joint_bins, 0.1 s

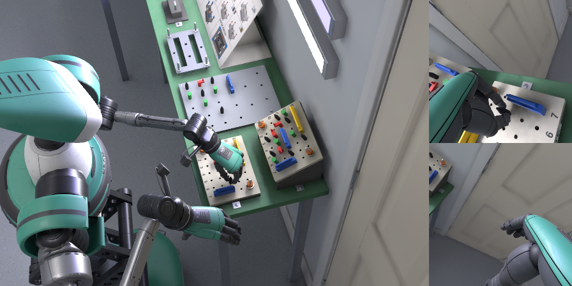R joints 101 84 -71 144 -100 87 -120, 350 -225 340, 0 0 -100, 100 0 0, 96, tips 15 -12 123, 21 106 124, 4 106 125, -13 107 122, -28 104 102. L joints 7 21 -23 114 25 -68 -3, 439 82 35, 4 -5 -100, -83 56 -6, 1, tips 15 -35 124, 16 -58 126, 7 -44 65, -10 -41 58, -22 -41 53. Torso joints 333. Base. Camera 336 -831 1652, 4 55 -84, 99 -14 -4

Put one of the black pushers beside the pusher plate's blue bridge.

128 128 128 128 128 128 128 255 128 128 128 128 128 128 128 128 128 128 128 128 128 128 128 127 128 128 127 128 129 128 0 128 128 128 128 128 128 128 128 128 128 128 128 128 128 128 128 128 128 128
